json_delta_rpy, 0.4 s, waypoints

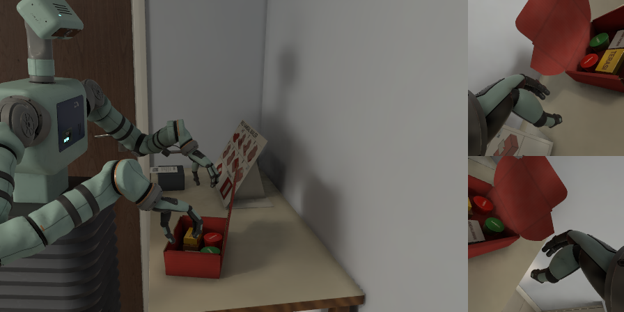R 426 -269 169, 21 -2 -98, 94 29 20, 40, tips 12 13 104, 18 66 105, 3 65 105. L 450 147 146, 13 1 -99, -89 45 -11, 45, tips 13 -11 105, 18 -68 106, 3 -68 105. Base. Camera 529 -1098 610, 1 96 -28, 100 0 3

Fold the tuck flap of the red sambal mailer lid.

{"right": {"position": {"x": 56.2, "y": 38.3, "z": 80.5}, "rotation": {"roll": 1.9, "pitch": 0.5, "yaw": -9.1}, "thumb": {"thumb_x": 0.1, "thumb_y": -0.2, "thumb_z": 0.0}, "index": {"index_x": 0.0, "index_y": 0.2, "index_z": 0.0}}, "left": {"position": {"x": 35.1, "y": -2.7, "z": 26.3}, "rotation": {"roll": 3.0, "pitch": 11.9, "yaw": 6.9}, "grip": 0.72, "thumb": {"thumb_x": 0.1, "thumb_y": 6.5, "thumb_z": -0.1}, "index": {"index_x": 0.0, "index_y": -5.8, "index_z": -0.1}, "middle": {"middle_x": 0.0, "middle_y": -6.8, "middle_z": 0.0}}, "base": {"forward": -0.1, "left": 0.0, "turn_left": 0.0}}
